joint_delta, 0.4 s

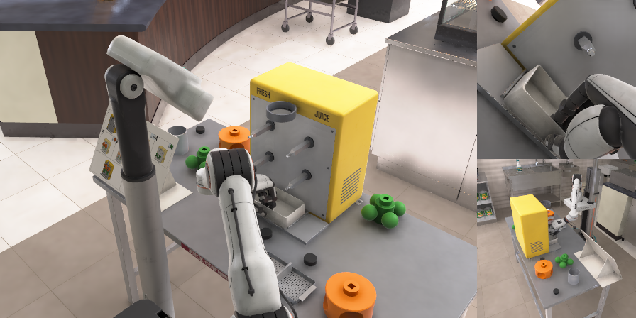R joints -56 54 80 -90 64 83, 610 472 46, 26 -31 -92, 96 3 26, 0, tips 21 56 175, 31 73 178, 8 74 177, -14 61 79, -31 59 72. Torso joints 505. Base. Camera -381 -370 1135, 59 58 -56, 69 -72 -1

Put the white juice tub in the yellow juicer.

R504508487500501494500t505532486i497480491m499481488r500500499l501500501 B500500500
